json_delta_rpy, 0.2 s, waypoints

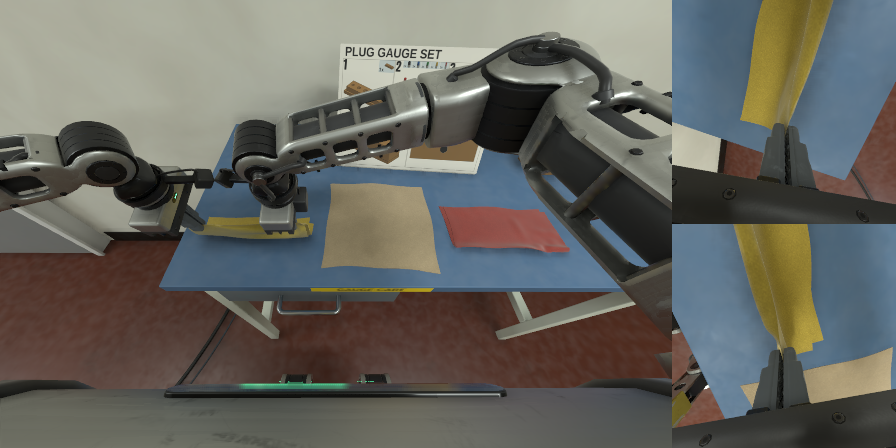R 388 93 938, 20 0 -98, 98 1 20, 3. L 385 289 939, 20 0 -98, -98 -1 -20, 2. Base. Head 0 54. Camera 113 0 1319, 58 0 -81, 0 -100 0

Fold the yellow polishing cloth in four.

{"right": {"position": {"x": -28.2, "y": 0.1, "z": -24.6}, "rotation": {"roll": 0.0, "pitch": -3.4, "yaw": 0.0}, "grip": 0.04}, "left": {"position": {"x": -26.0, "y": -0.2, "z": -24.8}, "rotation": {"roll": 0.0, "pitch": -3.3, "yaw": -0.1}, "grip": 0.01}, "base": {"forward": 0.2, "left": 0.0, "turn_left": 0.0}, "head": {"pan": -0.2, "tilt": -0.1}}
